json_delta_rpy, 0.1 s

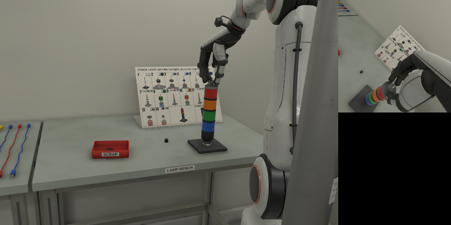R 584 -295 277, 0 -1 -100, 100 -7 0, 29, tips 21 42 176, 34 92 178, 9 92 178, -14 57 94, -30 55 84. Camera -215 487 461, 77 -57 -28, -58 -81 4

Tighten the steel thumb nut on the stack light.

{"arm": {"position": {"x": -0.2, "y": -1.0, "z": 0.8}, "rotation": {"roll": -0.1, "pitch": 0.0, "yaw": 8.0}}}
